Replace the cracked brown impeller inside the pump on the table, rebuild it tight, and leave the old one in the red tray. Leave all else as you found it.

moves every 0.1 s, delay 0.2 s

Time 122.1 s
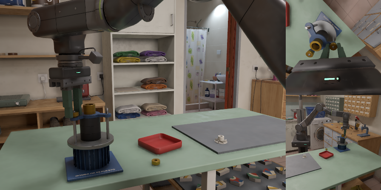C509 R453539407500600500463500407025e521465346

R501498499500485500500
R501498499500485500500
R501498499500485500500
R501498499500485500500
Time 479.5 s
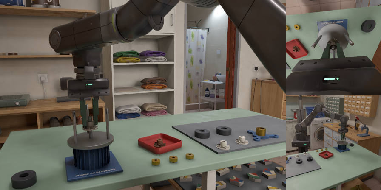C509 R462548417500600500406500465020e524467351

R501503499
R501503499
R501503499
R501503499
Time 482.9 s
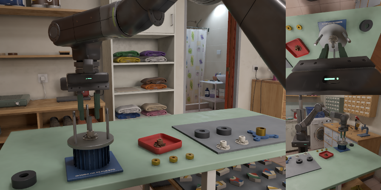C509 R462538417499600500406500466031e525464350

R463486479
R460494476500500500508
R459498474
R458499472500500500508
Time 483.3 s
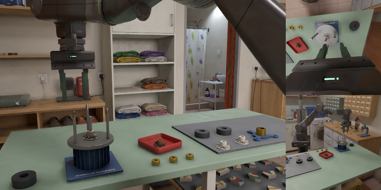C509 R449528410500600500406500466051e517471347

R459503473
R462510475500500501508
R471524483
R483539491500500500500
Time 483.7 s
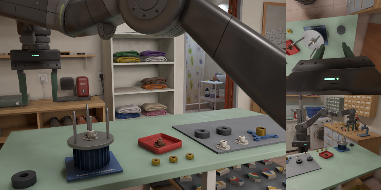C509 R430529398500600500406500466067e503486344

R493547496
R499548498
R502546499
R501544499500500500504
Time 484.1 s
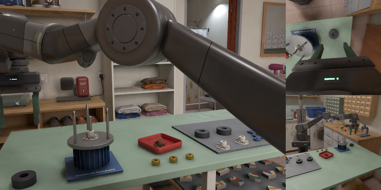C509 R423547395500600500406500466067e500490343

R501537499
R501529498
R502519498
R501512499500500501504
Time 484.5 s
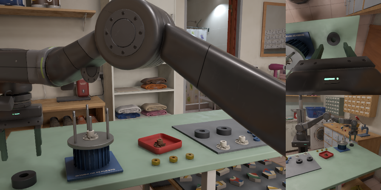C509 R423565394501600500406500466067e499492343

R501505499500500501497
R501501499
R501499499
hold
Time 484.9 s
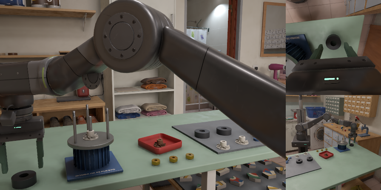C509 R423570394500600500406500466071e499493343

hold
hold
R501503499
R501508499500500500503
R501511499
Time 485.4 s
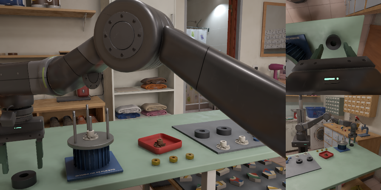C509 R423571394500600500406500466068e499493343

R501511499500500500497
R501510499
R501509499
R501505499
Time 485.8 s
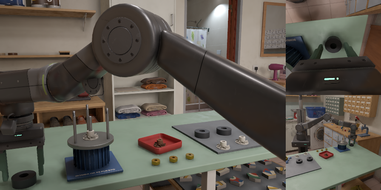C509 R423576394500600500406500466071e498495344

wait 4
R501499499500500500495
hold
hold
hold
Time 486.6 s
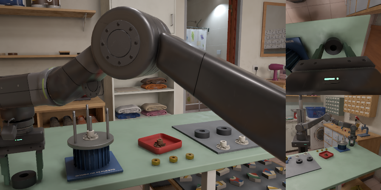C509 R423578394500600500406500466065e498495344

R501499500500500500495
hold
R501499499501500500495
hold
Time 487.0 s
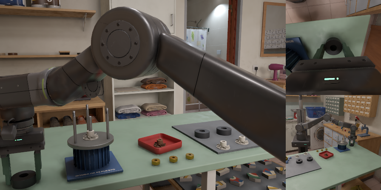C509 R423578394500600500406500466058e498495344

R501499499
hold
hold
hold
hold
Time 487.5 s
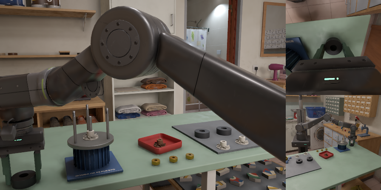C509 R423578394500600500406500466057e498495343

hold
R502499500
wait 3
R501493500
R501485500
R501476500
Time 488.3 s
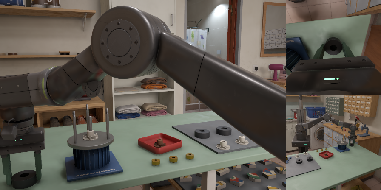C509 R423578394500600500406500466057e498495343

R500468499
R500461499
R500455500
R501453501
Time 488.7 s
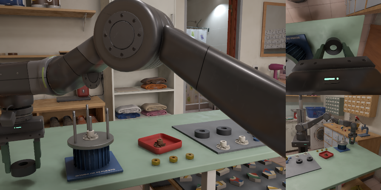C509 R423566394500600500406500466057e499491343

R502453500
R502454498
R503454498
R509458502
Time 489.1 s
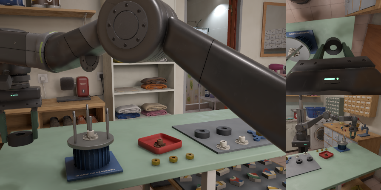C509 R423545394500600501406500466057e500489342

R512470504
R508486502
hold
hold
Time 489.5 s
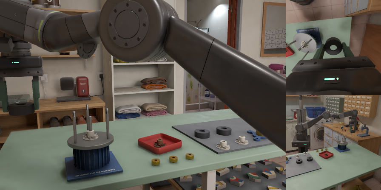C509 R426530396500600500406500466057e501489343

hold
R502499499500500501500
hold
R504498501
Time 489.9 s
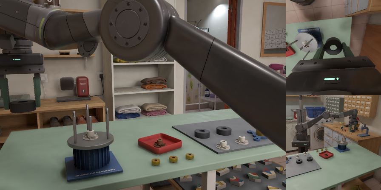C509 R426530395500600500406500466057e501488343

R508499503
R515497507
R521495512
R528494516
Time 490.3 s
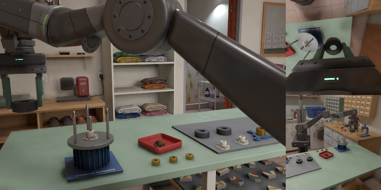C509 R427530396500600500406500466057e503486343

R533495518
R536496519500499500500
R535497519
R534498518
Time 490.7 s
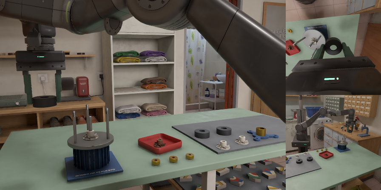C509 R441528404499600500406499466057e515472346

R535500518
R533504517500500500500
R529509515
R520513510
